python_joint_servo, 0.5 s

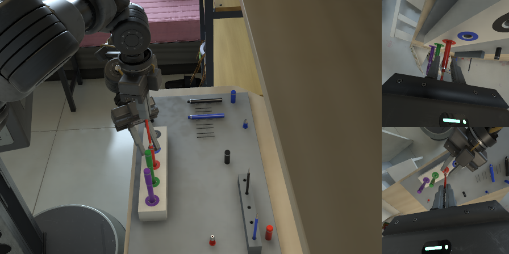R joints 145 34 -123 125 -66 36 -157, 418 -250 1134, 1 0 -100, 46 89 0, 5. L joints 73 0 -82 108 -39 -34 93, 416 -237 1003, 20 -85 -50, 97 23 0, 26. Torso joints 721. Base. Camera 382 -942 1742, 14 70 -70, 97 -24 -4
right.servo_j([2.525, 0.596, -2.149, 2.184, -1.146, 0.624, -2.741])
right.gripper.move(0.005)
left.servo_j([1.270, 0.003, -1.434, 1.879, -0.685, -0.587, 1.619])
left.gripper.move(0.026)
torso.move(0.721)
base.move(0.000, 0.000, 0.000)

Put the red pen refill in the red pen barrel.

right.servo_j([2.378, 0.602, -2.187, 2.264, -1.078, 0.421, -2.673])
right.gripper.move(0.000)
left.servo_j([1.271, 0.003, -1.433, 1.880, -0.687, -0.588, 1.621])
